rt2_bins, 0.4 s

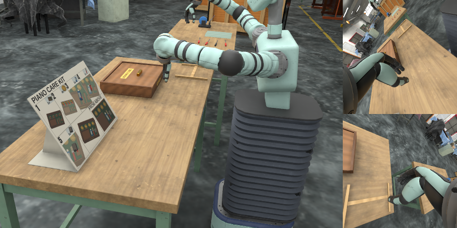R 493 -442 319, -15 15 -98, 69 -69 -21, 45, tips 13 10 104, 17 68 105, 4 68 105. L 504 250 203, 0 0 -100, -19 98 0, 19, tips 13 -24 105, 18 -55 106, 4 -55 106. Base. Camera 260 1612 725, 14 -88 -45, -98 -18 4

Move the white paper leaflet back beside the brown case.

0 129 129 128 128 128 128 112 128 128 128 128 128 128 128 128 128 129 129 127 128 128 128 197 128 128 128 128 128 128 128 128 128 151 166 146
